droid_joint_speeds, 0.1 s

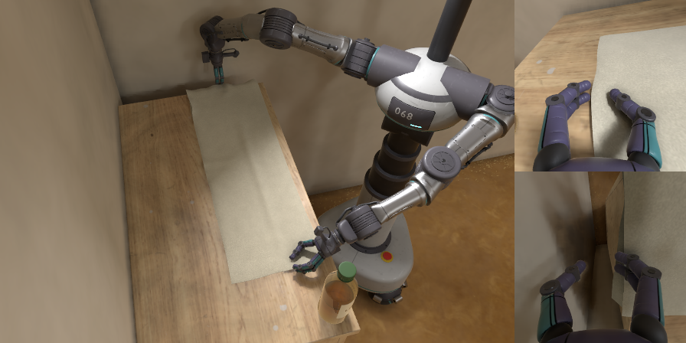R joints 131 47 -74 66 -140 64 39, 128 -585 889, 0 0 -100, 71 71 0, 31, tips 0 -22 96, 8 21 96, -8 20 97. L joints 78 -11 94 21 97 17 -123, 566 -77 892, 72 -55 -42, -67 -71 -22, 20, tips 0 16 96, 8 -15 97, -8 -16 96. Torso joints 266. Camera 1003 78 1790, -54 -32 -78, -51 86 0

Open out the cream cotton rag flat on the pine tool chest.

[-0.01, 0.00, 0.01, 0.01, 0.00, -0.01, 0.00, 0.63, 0.000, 0.000, 0.000, 0.000, 0.000, 0.000, 0.000, 0.000, 0.000, -0.01, -0.04, 0.04, -0.10, 0.13, -0.01, -0.16, 0.76, 0.000, 0.000, 0.000, 0.000, 0.000, 0.000, 0.000, 0.000, 0.000, 0.002]
